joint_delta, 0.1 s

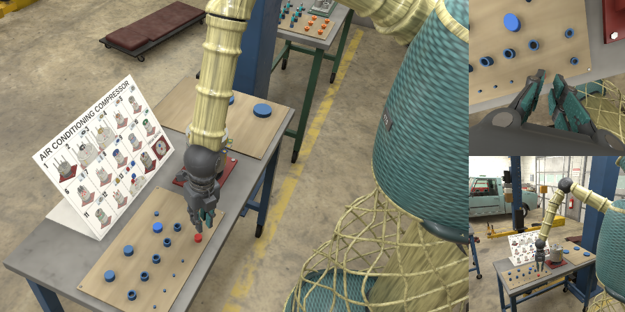R joints 119 -10 25 106 128 22 127, 620 71 77, -1 0 -100, -82 -57 0, 19. Torso joints 831. Camera 567 762 991, -2 -72 -69, -100 -4 7

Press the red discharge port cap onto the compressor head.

R482486504486465495460500
